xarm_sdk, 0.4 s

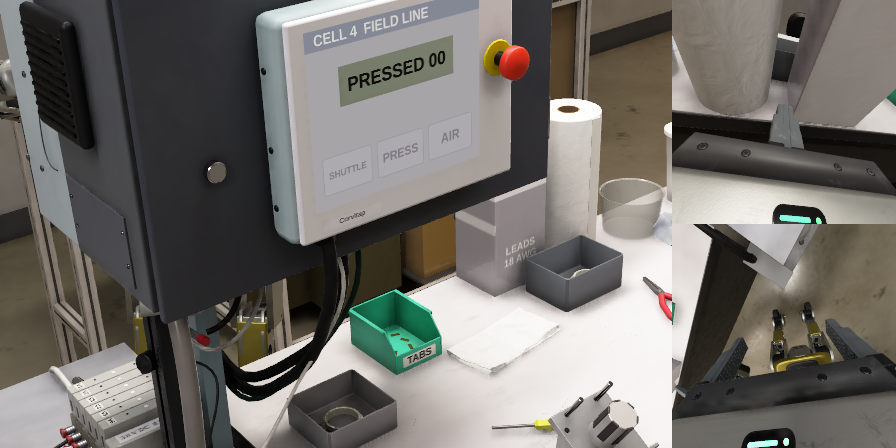R 341 12 296, 0 0 -100, 0 -100 0, 110. L 25 660 42, 75 61 -26, 63 -78 0, 0. Camera 2001 717 1033, -88 -18 -44, -17 98 -6
right.set_servo_cartesian([341.2, 11.6, 296.3, -179.9, 0.0, 0.0])
right.set_gripper_position(850)
left.set_servo_cartesian([25.3, 660.0, 41.9, -179.6, -75.2, 38.5])
left.set_gripper_position(0)

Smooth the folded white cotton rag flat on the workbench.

right.set_servo_cartesian([341.2, 11.1, 296.2, -179.9, 0.0, 0.0])
left.set_servo_cartesian([24.9, 666.3, 41.9, -179.6, -75.2, 36.5])
left.set_gripper_position(2)
